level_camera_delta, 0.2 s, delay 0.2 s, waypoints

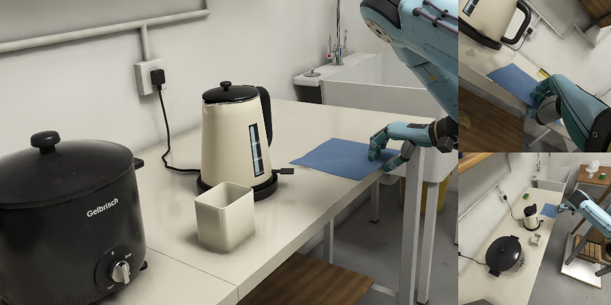R 327 452 1054, -42 85 33, -66 -53 53, 24, tips 15 28 124, 21 66 125, 4 67 125, -12 67 122, -28 69 109. Camera 1276, -3 36 93, 100 7 0

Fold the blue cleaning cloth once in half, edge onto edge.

R494494505477500471501t500500500i500500500m500500500r500500500l500500500
